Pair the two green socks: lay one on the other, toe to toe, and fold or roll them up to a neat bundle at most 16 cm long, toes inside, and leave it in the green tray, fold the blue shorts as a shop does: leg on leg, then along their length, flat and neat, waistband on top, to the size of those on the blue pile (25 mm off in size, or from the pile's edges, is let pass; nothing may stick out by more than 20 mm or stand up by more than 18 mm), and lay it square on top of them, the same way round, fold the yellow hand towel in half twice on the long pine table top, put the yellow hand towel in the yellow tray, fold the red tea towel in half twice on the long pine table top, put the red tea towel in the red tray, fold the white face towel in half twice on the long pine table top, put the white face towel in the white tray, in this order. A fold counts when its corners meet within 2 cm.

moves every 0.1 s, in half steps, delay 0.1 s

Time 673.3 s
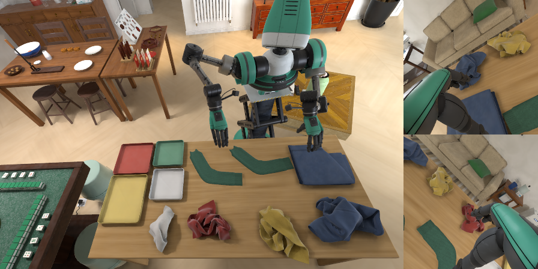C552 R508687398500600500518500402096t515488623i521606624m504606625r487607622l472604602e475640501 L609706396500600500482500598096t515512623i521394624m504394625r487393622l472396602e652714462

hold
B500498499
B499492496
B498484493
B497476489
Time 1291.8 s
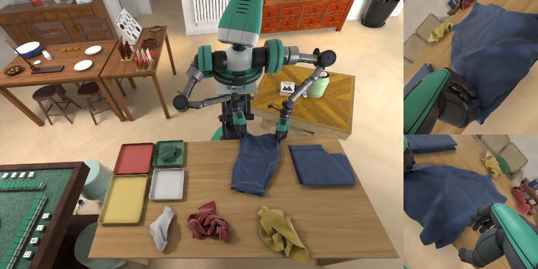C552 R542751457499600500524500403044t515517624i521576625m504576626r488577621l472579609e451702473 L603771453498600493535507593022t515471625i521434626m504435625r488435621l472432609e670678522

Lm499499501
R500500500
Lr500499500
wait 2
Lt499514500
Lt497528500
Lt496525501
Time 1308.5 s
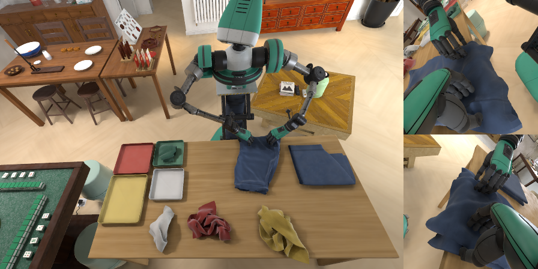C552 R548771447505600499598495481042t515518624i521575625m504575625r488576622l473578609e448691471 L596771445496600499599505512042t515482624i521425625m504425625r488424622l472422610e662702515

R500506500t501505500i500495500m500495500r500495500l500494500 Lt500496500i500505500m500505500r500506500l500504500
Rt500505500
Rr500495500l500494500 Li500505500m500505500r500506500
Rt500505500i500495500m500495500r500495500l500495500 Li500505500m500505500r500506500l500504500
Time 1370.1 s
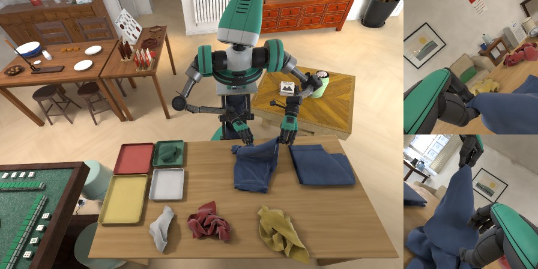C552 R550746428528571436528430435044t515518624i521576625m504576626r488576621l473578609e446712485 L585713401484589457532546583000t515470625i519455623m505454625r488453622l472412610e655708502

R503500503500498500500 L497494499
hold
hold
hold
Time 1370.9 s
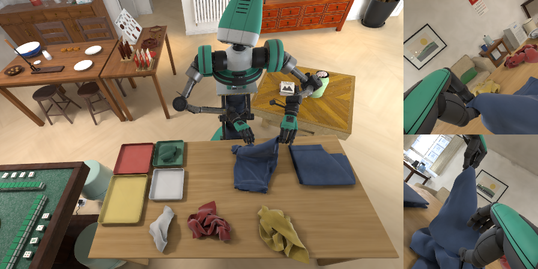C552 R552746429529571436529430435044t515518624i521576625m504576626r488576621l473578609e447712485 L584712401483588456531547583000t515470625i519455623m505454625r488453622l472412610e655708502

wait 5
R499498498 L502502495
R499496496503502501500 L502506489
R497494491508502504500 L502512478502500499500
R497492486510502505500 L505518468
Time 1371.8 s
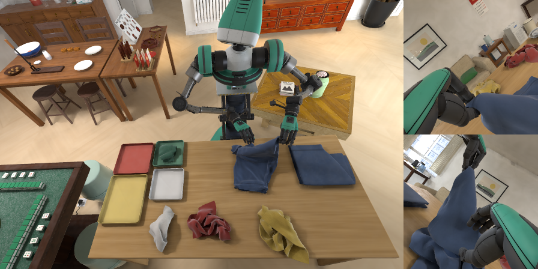C552 R551746429528572436529430435044t515518624i521576625m504576626r488576621l473578609e447712484 L584713400483588456532547583000t515470625i519455623m505454625r488453622l472412610e654708501

R495492481510504505500 L508526459504500499500
R495492481513506506500 L508534452506500498500
R494492483513504506500e502482482 L507536450506500498500
R494490485510502505500 L508536452506500498500
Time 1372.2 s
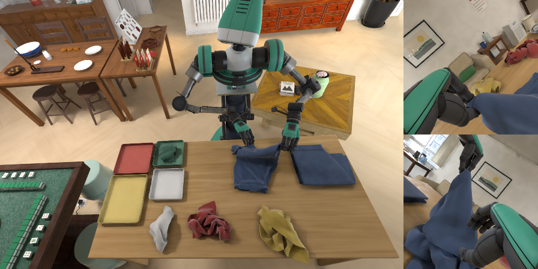C552 R550745426524578442529437428044t515518624i521576625m504576626r488576621l473578609e447710482 L586719392484590459532544584000t515470625i519455623m505454625r488453622l472412610e651710496

R496494489508502504500 L508538454507500497500
R497496493505502502500 L508540454507500497500
R499496496503502501500 L507542457507500497500
L509542456507500497500
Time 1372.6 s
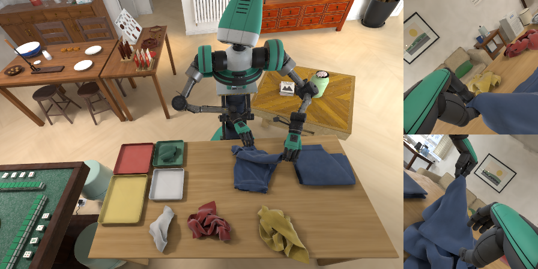C552 R549744423521582446530442424044t515518624i521576625m504576626r488576621l473578609e447707480 L587727382486592465533538586000t515470625i519455623m505454625r488453622l472412610e645711490

L510544458507500497500
L511546460509502495500
L511548462509502495500
L510548464509502497500
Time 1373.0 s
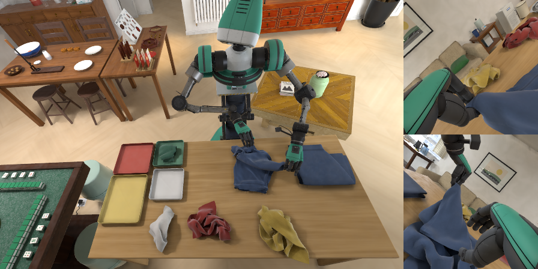C552 R549744423520582446529443424044t515518624i521576625m504576626r488576621l473578609e447707480 L589737373488595471535532588000t515470625i519455623m505454625r488453622l472412610e640711484

L510550469509504497500
L511552472509504497500
L511554477507502495500
L510554481507502495500
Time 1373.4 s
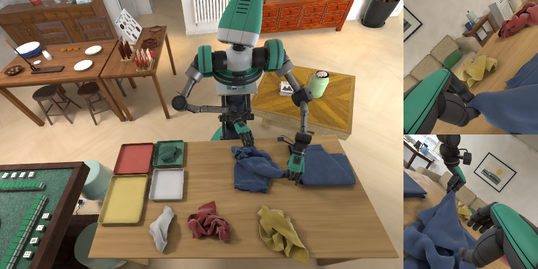C552 R549744423520582446529443424044t515518624i521576625m504576626r488576621l473578609e447707480 L592748366490597478538524589000t515470625i519455623m505454625r488453622l472412610e633710477

L510548486507504497500
L509538490506504498500
L506526493
L503518497
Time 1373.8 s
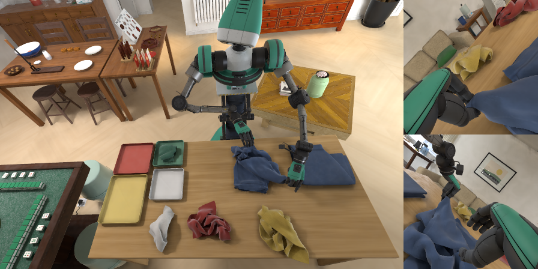C552 R549744423521582446529443424044t515518624i521576625m504576626r488576621l473578609e447707480 L594759363492598484541518589000t515470625i519455623m505454625r488453622l472412610e627710473

hold
hold
hold
L501502502502500499500m500505497
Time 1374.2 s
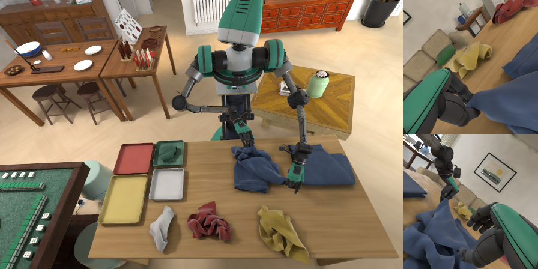C552 R549744423521582446529443424044t515518624i521576625m504576626r488576621l473578609e447707480 L594761362492598484541518589000t516470625i519455624m505454625r488453622l472412610e626710473

L501504502t501485495i501500500m499496499r499492501l499498499
L499506503t500501499i502480504m499482501r498482502l500506501
L500508504502500499500t500513499i502472502m499473500r498474500l500509500
L500512506t499518501i501474501m500478500r500474500l500505500
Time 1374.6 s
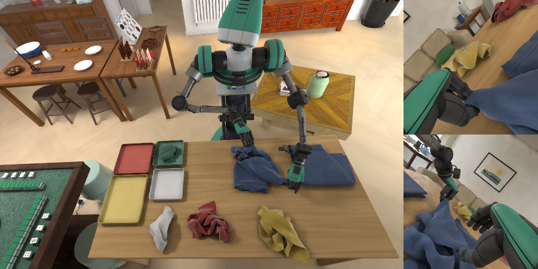C552 R549744423521582446529443424044t515518624i521576625m504576626r488576621l473578609e447707480 L594762363492599485541517590008t516467624i521446626m504444626r487442623l472416611e626710473

L501514508504500499500i500482498m500485499r500485499l500501499
L499514509i500492499m500492500r501493499l500498499
L498512507501500497500t500501500m500496500r501499499l501500499
L500508504501500497500
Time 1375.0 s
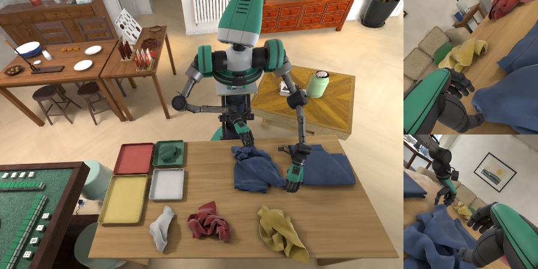C552 R549744423521582446529443424044t515518624i521576625m504576626r488576621l473578609e447707480 L594765364493599487541515590046t515484625i521423625m504423625r487422622l472419610e626711473

L501504502l500501499
hold
hold
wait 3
R497500497503500501500 L500496500
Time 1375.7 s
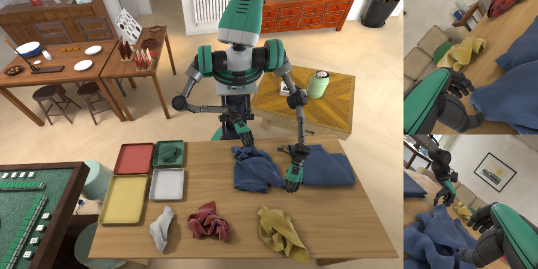C552 R549744423521582446529443424044t515518624i521576625m504576626r488576621l473578609e447707480 L594766365494599487541514590046t515483625i521423625m504423625r487422622l472420609e626711473

R493500494505500502500 L500492500
R486498486510502503500 L501484502
R481498477515502505500 L499476503
R474500469519504506500 L499468503
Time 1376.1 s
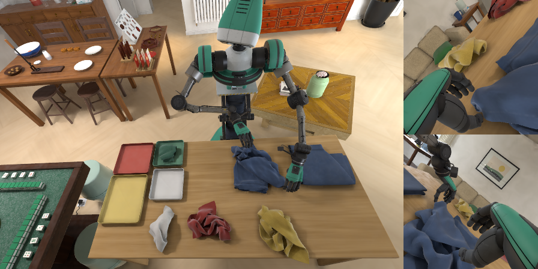C552 R547744421519585451530447420044t515518624i521576625m504576626r488576621l473578609e447706479 L594764365494599487541514590046t515483625i521423625m504423625r487422622l472420609e626711473

R468502467522504507500 L501462502
R468500465522504509500 L501460502e517484500
R467498463522504509500 L499458503
R466498461522504509500 L500460504
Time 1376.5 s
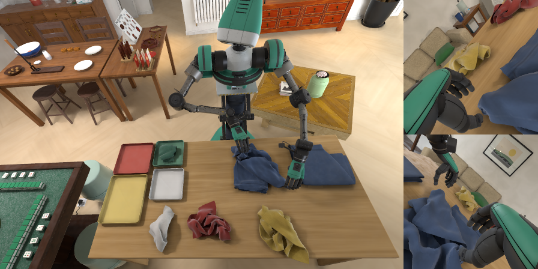C552 R540744414513593464530462412044t515518624i521576625m504576626r488577621l473578609e445700477 L594756365495599487541514590046t515483625i521423625m504423625r487422622l472420609e629709474

R467500463522504509500e498466484 L499462503
R471498468520502508500 L501466502
R478498474517502504500 L501470502
R485498482512502504500 L501480502
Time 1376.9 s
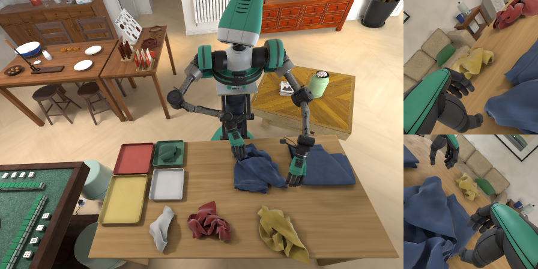C552 R534745407507598479530478407044t515518624i521576625m504576626r488577621l473578609e444694474 L594749366494599487541514590046t515483625i521423625m504423625r487422622l472420609e632707474

R490500491508502504500 L500488500
L500494500
hold
hold
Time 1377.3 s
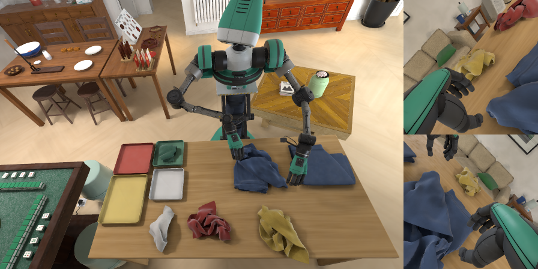C552 R532745406505599484529483406044t515518624i521576625m504576626r488577621l473578609e445692473 L594746366494599487541514590046t515483625i521423625m504423625r487422622l472420609e632706474

hold
L499500503
L500500506 B501500500
L499500509 B504501500
L498500511 B506501500
L499502513 B508501500
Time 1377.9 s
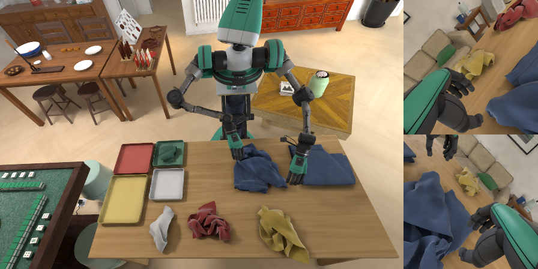C552 R532745405505599483529483406044t515518624i521576625m504576626r488577621l473578609e445692472 L594746367494599487541514590046t515483625i521423625m504423625r487422622l472420609e633706474

L499502520 B510501500
L496498523 B511502500
L497500527 B512502500
L496500529 B514502500
